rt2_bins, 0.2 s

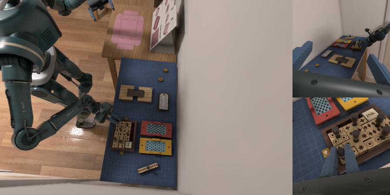R 413 -389 57, 71 -36 -60, -45 -89 0, 14. L 374 155 332, 34 -94 -7, -89 -29 -34, 110. Base. Camera 503 -697 1016, 8 42 -90, 99 -9 5

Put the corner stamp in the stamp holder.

0 128 127 126 128 128 128 234 128 128 128 128 128 128 0 128 128 128
